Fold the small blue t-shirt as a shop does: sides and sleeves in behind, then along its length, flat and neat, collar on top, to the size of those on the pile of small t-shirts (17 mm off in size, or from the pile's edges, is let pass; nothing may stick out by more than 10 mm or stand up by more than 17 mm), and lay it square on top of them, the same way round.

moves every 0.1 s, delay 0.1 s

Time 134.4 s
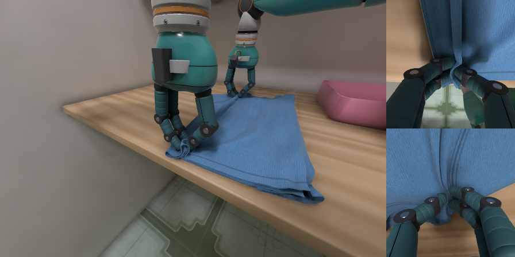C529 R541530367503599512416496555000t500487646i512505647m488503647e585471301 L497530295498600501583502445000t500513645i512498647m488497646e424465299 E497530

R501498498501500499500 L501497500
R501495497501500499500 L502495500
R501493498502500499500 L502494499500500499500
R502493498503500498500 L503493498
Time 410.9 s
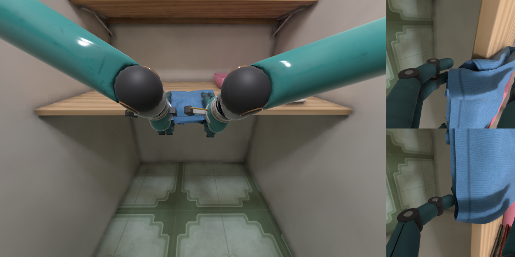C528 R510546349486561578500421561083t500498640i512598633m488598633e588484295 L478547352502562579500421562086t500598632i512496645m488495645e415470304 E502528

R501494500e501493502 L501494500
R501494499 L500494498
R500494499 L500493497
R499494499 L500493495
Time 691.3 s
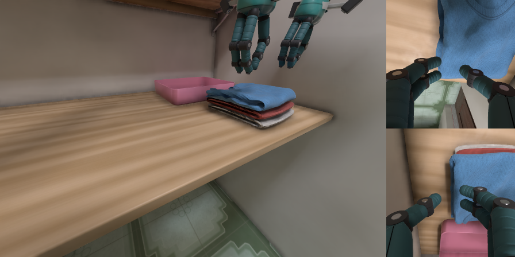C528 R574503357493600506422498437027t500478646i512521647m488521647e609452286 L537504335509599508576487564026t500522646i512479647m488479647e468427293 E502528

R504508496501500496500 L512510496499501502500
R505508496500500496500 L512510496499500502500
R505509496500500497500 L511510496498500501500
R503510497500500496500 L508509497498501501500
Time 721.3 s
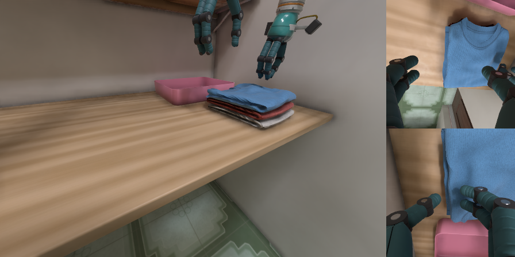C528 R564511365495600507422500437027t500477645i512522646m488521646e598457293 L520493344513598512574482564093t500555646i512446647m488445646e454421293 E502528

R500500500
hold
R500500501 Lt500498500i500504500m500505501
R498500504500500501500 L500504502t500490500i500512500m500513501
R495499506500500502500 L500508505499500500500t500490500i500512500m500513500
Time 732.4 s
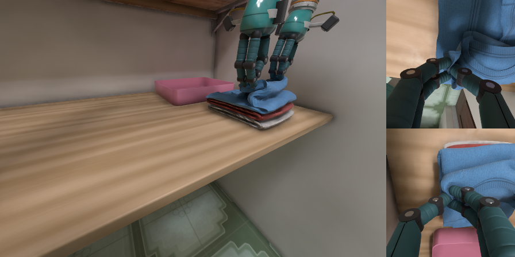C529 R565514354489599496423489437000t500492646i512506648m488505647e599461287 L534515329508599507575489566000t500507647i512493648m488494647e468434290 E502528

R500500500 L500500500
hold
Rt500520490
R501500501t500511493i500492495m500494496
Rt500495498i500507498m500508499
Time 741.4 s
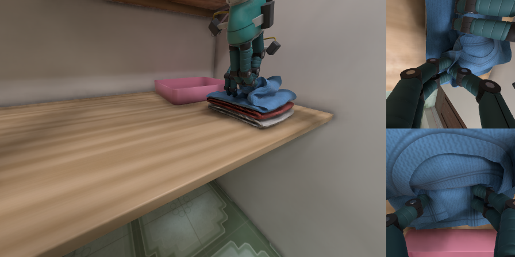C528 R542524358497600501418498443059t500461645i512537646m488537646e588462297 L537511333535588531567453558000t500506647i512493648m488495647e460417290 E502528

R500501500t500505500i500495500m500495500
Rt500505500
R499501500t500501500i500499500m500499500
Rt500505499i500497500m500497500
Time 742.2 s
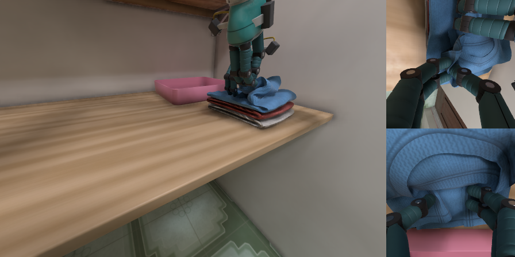C528 R541524358497600501418498443042t500470644i512530646m488528646e588462298 L537511333535588531567453558000t500506647i512493648m488495647e460417290 E502528

Rm500498500
Rt500500501m500499501
Ri500499500
Rt500499501
R500499501
R501497501
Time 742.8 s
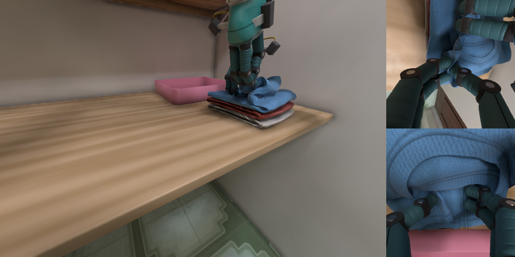C528 R541524358497600501418498443037t500473645i512527646m488526646e588462297 L537511333535588531567453558000t500506647i512493648m488495647e460417290 E502528

R501495501
R500493501
R500493500
R499493500t500496500i500504500m500505500
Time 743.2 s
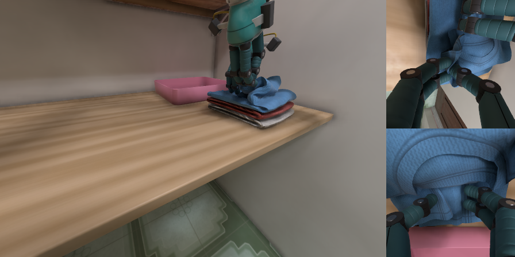C528 R541521358497600501418498443037t500472645i512527646m488526646e588461297 L537511333535588531567453558000t500506647i512493648m488495647e460417290 E502528

R500493500
R500493501500499501500m500504500
R503492504500498501500
R507491507501498501500
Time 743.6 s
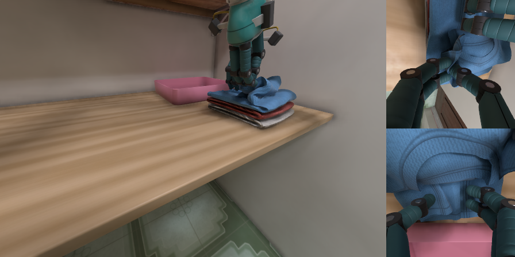C528 R542518359496600501419498442045t500469645i512530646m488530646e588460297 L537511333535588531567453558000t500506647i512493648m488495647e460417290 E502528

R509492509502498501500e501494500
R511493510e501494499
R510495509501499501500
R510498508501498501500
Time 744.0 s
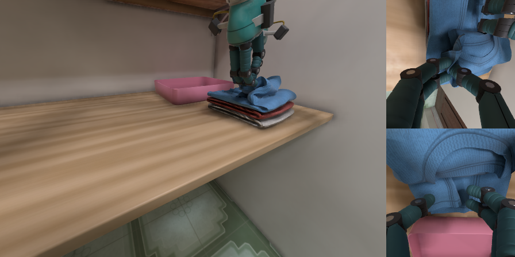C528 R546515363495600503420498440045t500468645i512531646m488530646e588458297 L537511333535588531567453558000t500506647i512493648m488495647e460417290 E502528

R509499507501498501500
R509500507
R507501506500499501500
R506501505500498501500
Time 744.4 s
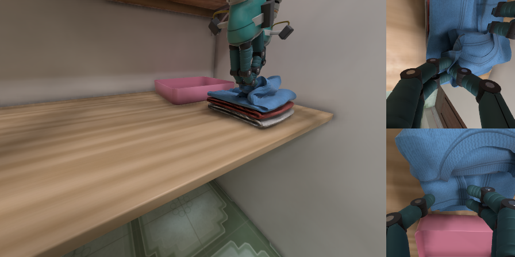C528 R550514366493600504421497438045t500468645i512531646m488530646e589458297 L537511333535588531567453558000t500506647i512493648m488495647e460417290 E502528

R505500505
R504499504
hold
hold
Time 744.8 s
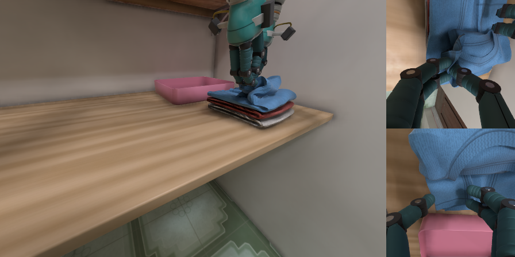C528 R551514368492600504422496437045t500468645i512531646m488530646e588458297 L537511333535588531567453558000t500506647i512493648m488495647e460417290 E502528

R497501498500499500500t500501500m500499500
R494501496t500509500i500491500m500490500
R493501495500499499500t500511500i500489500m500488500
R493501494t500510500i500489500m500494500
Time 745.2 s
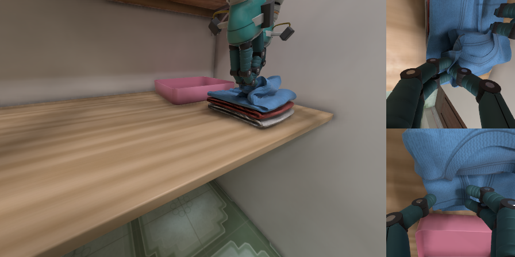C528 R550514366492600504423496436037t500473645i512527646m488526647e588458297 L537511333535588531567453558000t500506647i512493648m488495647e460417290 E502528

R493502494500499499500t500504501i500496501m500495500
R493503495500498498500t500500501m500499500
R493503495500498498500t500504499i500498500m500495499
R493503495500498499500t500502500i500498500m500499500
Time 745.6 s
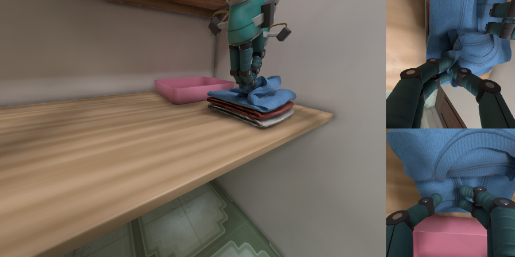C528 R547515364495600504424499435025t500479646i512521647m488520647e588459297 L537511333535588531567453558000t500506647i512493648m488495647e460417290 E502528

R496505496500499499500t500506498i500496499m500496499
R497506497500499498500t500499500i500499500m500501500
R498506498
R499505499499499499500m500501501
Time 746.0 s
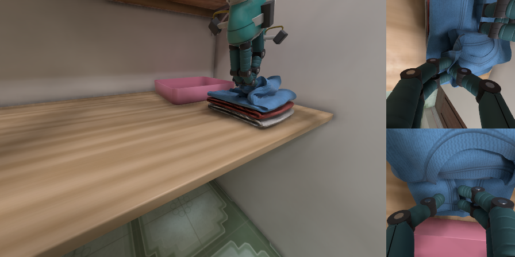C528 R545517362497600504426500433019t500482645i512518646m488518646e588459297 L537511333535588531567453558000t500506647i512493648m488495647e460417290 E502528

R500505499
R500506499499499500500
R500506499
R500506499
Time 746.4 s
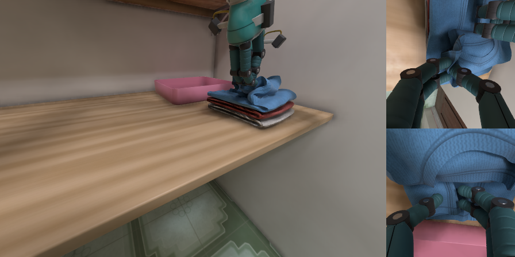C528 R545520362498600502427500432021t500480645i512518647m488519647e587460298 L537511333535588531567453558000t500506647i512493648m488495647e460417290 E502528

R499506500
R500505500
R500503500500499499500
hold
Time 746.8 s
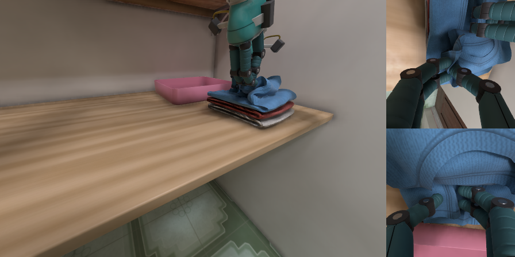C528 R545522362498600502427500432021t500480645i512518647m488518647e587462298 L537511333535588531567453558000t500506647i512493648m488495647e460417290 E502528

R499499500500500500500
R500499500
R500500500
R500501500499500501500
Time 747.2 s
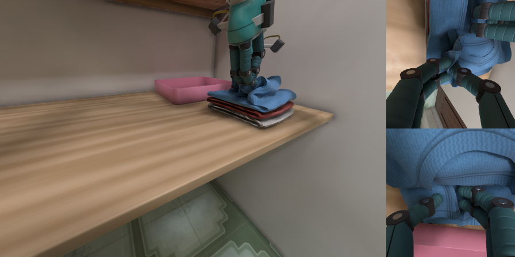C528 R545522362498600502427500432021t500480645i512518647m488518647e587462298 L537511333535588531567453558000t500506647i512493648m488495647e460417290 E502528

R501501500498500502500
R501501500498500503500
R501501501498500503500
hold
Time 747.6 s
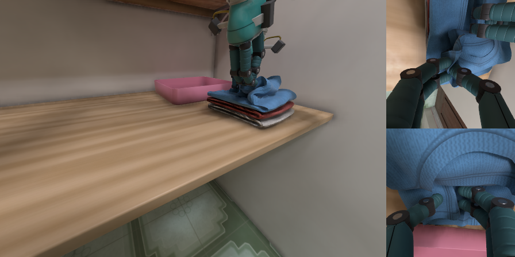C528 R545522362495600500427496432021t500480645i512518647m488518647e587462298 L537511333535588531567453558000t500506647i512493648m488495647e460417290 E502528

hold
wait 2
Rt500503501i500496500m500495500
R499500499t500504501i500495500m500494500
Rt500504500
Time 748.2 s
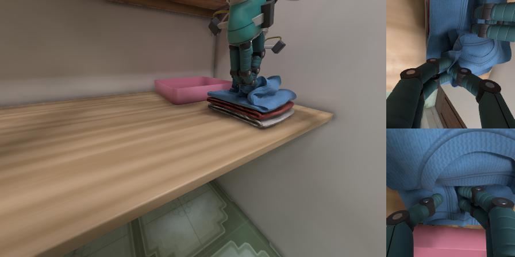C528 R545523362494600499427495432020t500481645i512518647m488518647e587463298 L537511333535588531567453558000t500506647i512493648m488495647e460417290 E502528

R499500499t500506500i500495500m500494500
Rt500506500i500495500m500494500
R499500500i500495500m500494500
R498500500t500506500i500495500m500494500
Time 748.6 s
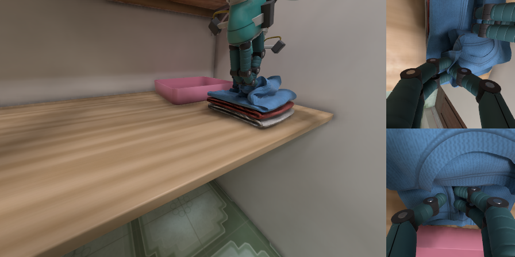C528 R545523362494600499427495432006t500487646i512511647m488510647e587463298 L537511333535588531567453558000t500506647i512493648m488495647e460417290 E502528

R498500499t500506500i500495500m500494500
Rt500506500i500495500m500494500
Rt500506499i500495500m500494499
Rt500507499i500494500
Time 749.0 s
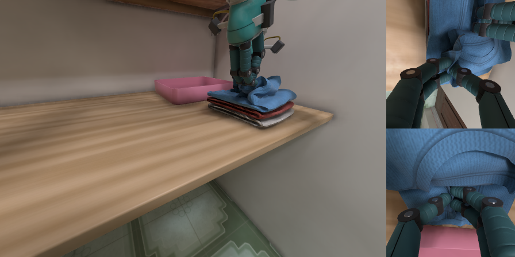C528 R544522361494600499427495432000t500492646i512507647m488505648e587463298 L537511333535588531567453558000t500506647i512493648m488495647e460417290 E502528

Rt500503498i500498499m500496498
Rt500510496i500493497m500490496
Rt500517491i500488494m500485493
R500499500t500521489i500485492m500482491
R500498499500501499500
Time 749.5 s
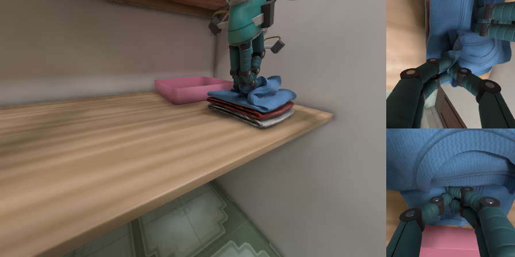C528 R544522361494600499427495432000t500494646i512505647m488504648e587463298 L537511333535588531567453558000t500506647i512493648m488495647e460417290 E502528

R499497499501501499500e500494500
R498497500501501499500i500486493
R498497500501502499500
R499499499501502499500
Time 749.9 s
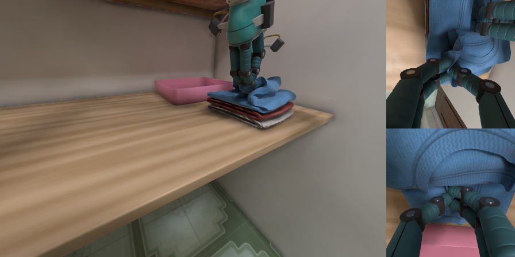C528 R544522361496600500425497434000t500494646i512504647m488504648e587461298 L537512333535588531567453558000t500506647i512493648m488495647e460418290 E502528

R499499499501503499500
R499499499500503499500
R498499499500503499500
R498500499500504499500
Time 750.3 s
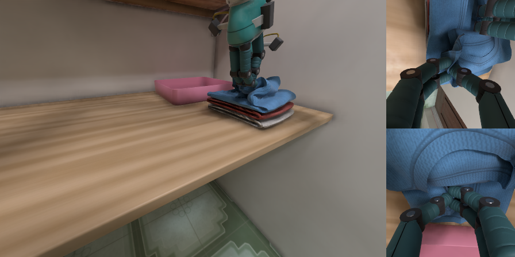C528 R543521361497600501423498436000t500494646i512504647m488504648e587461298 L537512333535588531567453558000t500506647i512493648m488495647e460417290 E502528

R498500499500503500500
R498500498500502500500
R498500498501502500500
R498500499501502500500
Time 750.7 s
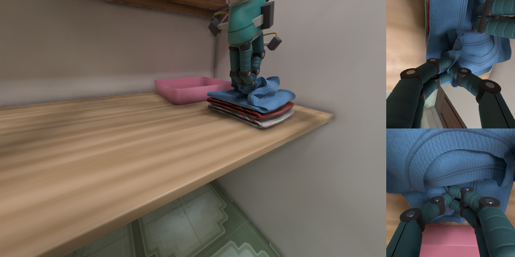C528 R542521360498600502420499440000t500494646i512504647m488504648e587461298 L537512333535588531567453558000t500506647i512493648m488495647e460417290 E502528

hold
hold
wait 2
R500500500498501501500
R500500500497502503500
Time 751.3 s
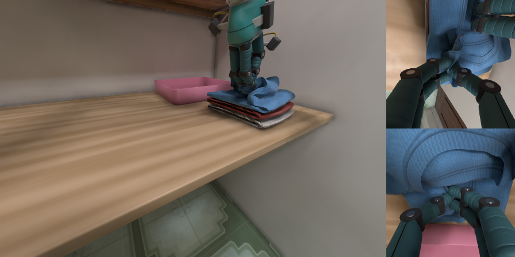C528 R542521360497600502419499441000t500494646i512504647m488504648e587461298 L537512333535588531567453558000t500506647i512493648m488495647e460417290 E502528

R499501500496502504500
R499502499496501505500
R499502499496501506500
R500502500496502505500
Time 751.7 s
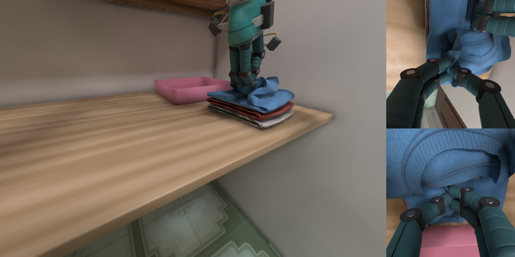C528 R541522360492600497418492443000t500494646i512504647m488504648e586462298 L537512333535588531567453558000t500506647i512493648m488495647e460417290 E502528

R500501500496502504500
R500501500497501504500
hold
hold
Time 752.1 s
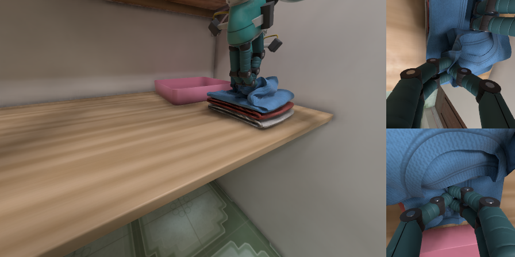C528 R541522360485599492418483446000t500494646i512504647m488503648e586464298 L537512333535588531567453558000t500506647i512493648m488495647e460417290 E502528

hold
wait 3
R499499499499500501500t500517491i500488494m500486493
R497499498498500502500t500504495i500499497m500498496
R497500498498499503500t500491499i500511500m500511499
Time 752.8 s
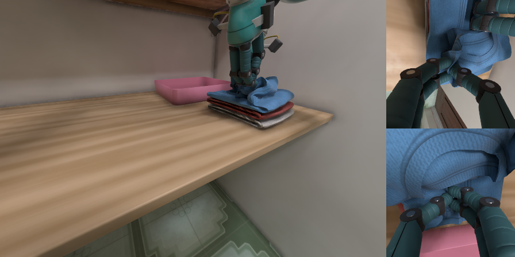C528 R541522359484598491418482446000t500494646i512504647m488503648e586464298 L537512333535588531567453558000t500506647i512493648m488495647e460417290 E502528

R497500498498498503500t500486499i500515500m500515499
R498499498498498503500t500485501i500516501m500516500
R498499498497499503500t500491501i500508501m500510501
R498499498498499503500i500503500m500504500
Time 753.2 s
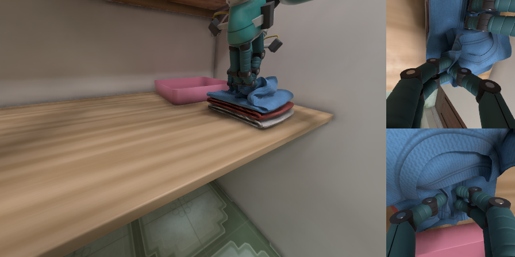C528 R540522358479597487420476445020t500481645i512518646m488518646e585465298 L537512333535588531567453558000t500506647i512493648m488495647e460417290 E502528

R498499499499499503500t500500501
Rt500501500
R500500500499500500500t500501500
hold
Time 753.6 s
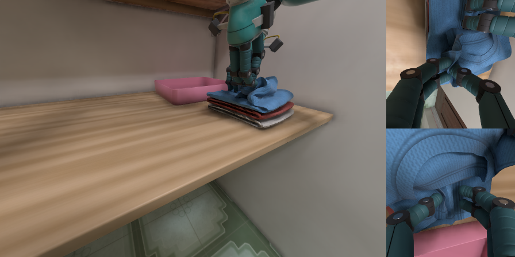C528 R539521358476596485422472444023t500479646i512519646m488519646e585465298 L537512333535588531567453558000t500506647i512493648m488495647e460417290 E502528

hold
R500499500
R500497500 L500499500
R499496500
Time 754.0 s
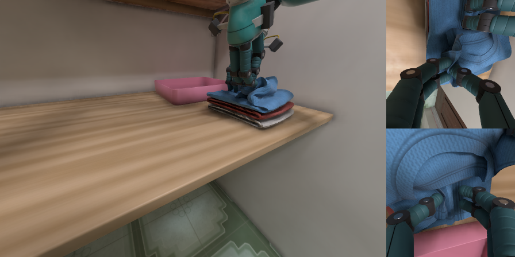C528 R539521358477596485422472444023t500480646i512519646m488519646e584465299 L537512333535588531567453558000t500506647i512493648m488495647e460417290 E502528

R499495500
R500495500
R500494500
R500493500
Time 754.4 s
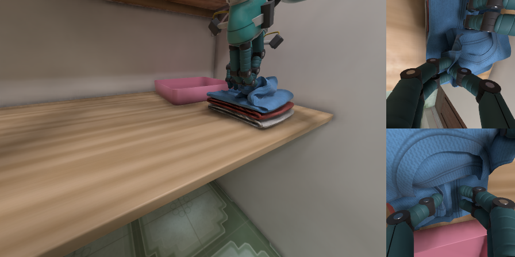C528 R539519358477596485422472444023t500480646i512519646m488519646e584464299 L537511333535588531567453558000t500506647i512493648m488495647e460417290 E502528

R500492500
R501492500501500500500 L500499499
R501492501502499499500
R503491503502499498500
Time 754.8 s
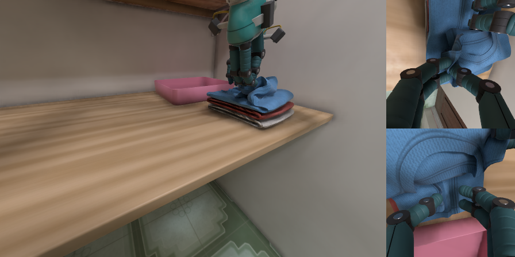C528 R539516358477596485422472444023t500480646i512519646m488519646e584463298 L537511332535588531567453558000t500506647i512493648m488495647e460417290 E502528

R505491504503499497500
R509490507504499496500 L500500500499500501500
R513490509504499496500 L501500500498500502500
R515490509503499497500 L501500501496500504500
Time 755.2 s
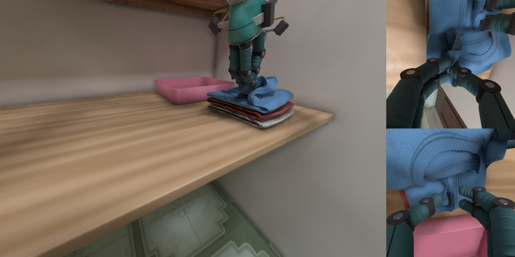C528 R542512360481598490422479442023t500480646i512520646m488519646e585460298 L537511332535589531567454558000t500506647i512493648m488495647e460417290 E502528

R516490509503499497500 L501500501495500505500
R515491508503499497500e501490499 L501499501495500506500
R514492506503499498500 L502499500495500506500
R514492504502499499500 L502499500496500505500
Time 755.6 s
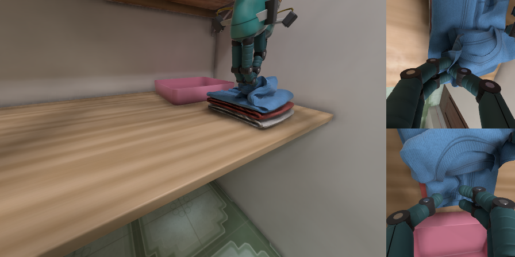C528 R548508364486599494422485440023t500480646i512519646m488519646e585456298 L538511333528593525570462561000t500506647i512493648m488495647e461421292 E502528

R514494502501499499500 L501500501496500505500
R514495501501499498500 L501500500496500505500
R515495500 L501500500496500505500
R514495499501500499500 L501500500496500505500
